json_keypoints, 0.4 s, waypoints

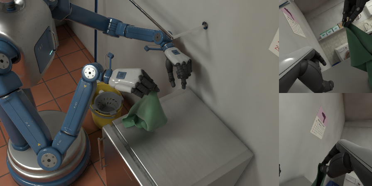R 761 -163 1200, 78 11 -61, 61 -28 74, 0, tips 22 53 177, 25 73 178, 9 64 89, -15 61 80, -31 59 72. L 860 53 1036, 30 -55 -78, -57 56 -61, 44, tips 21 -21 177, 22 -112 178, 9 -62 106, -14 -57 94, -30 -55 84. Camera 846 -1044 2176, -11 65 -75, 98 22 4
{"right": {"points": [667.2, -176.0, 1273.5, 755.2, -159.8, 1192.9, 767.5, -165.4, 1207.7], "thumb": [21.7, 52.5, 177.2], "index": [24.6, 72.6, 178.4], "middle": [9.0, 64.3, 88.6], "ring": [-14.6, 61.0, 79.7], "little": [-31.2, 59.2, 72.2]}, "left": {"points": [824.0, 118.7, 1130.3, 841.8, 71.2, 1016.9, 878.4, 35.4, 1056.0], "thumb": [21.3, -21.3, 176.5], "index": [21.6, -112.1, 177.9], "middle": [8.9, -61.9, 105.7], "ring": [-14.0, -57.0, 94.1], "little": [-30.5, -55.1, 84.2]}}

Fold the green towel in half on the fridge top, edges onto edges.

{"right": {"points": [667.3, -175.9, 1273.5, 755.4, -159.7, 1193.0, 767.6, -165.3, 1207.7], "thumb": [24.1, 82.8, 165.4], "index": [28.7, 44.1, 165.7], "ring": [-14.9, 61.4, 79.5], "little": [-30.1, 58.5, 72.9]}, "left": {"points": [824.0, 118.7, 1130.2, 841.9, 71.1, 1016.9, 878.5, 35.3, 1055.9], "thumb": [21.4, -21.0, 176.5], "index": [21.6, -112.3, 177.9], "middle": [8.8, -61.9, 105.8], "ring": [-14.0, -57.1, 94.0], "little": [-30.2, -55.0, 84.2]}}
